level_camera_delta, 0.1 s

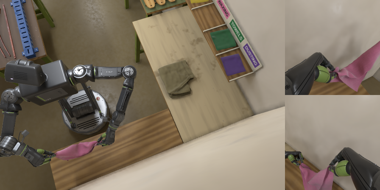R -453 1133 -20, 51 85 9, 57 -26 -78, 0, tips 14 43 124, 17 52 126, 6 45 63, -10 43 56, -22 42 51. L -240 1309 51, -76 56 -33, -27 18 95, 0, tips 13 -38 125, 17 -51 126, 6 -45 63, -10 -43 56, -22 -42 51. Base. Camera 1624, 3 96 28, 100 -4 0

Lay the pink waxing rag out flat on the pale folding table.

R501500500500500500500t502511496i502489496m500500500r499500501l500500500 L500500499t503486495i502512495m500501500r500500500l500500500 B500500500
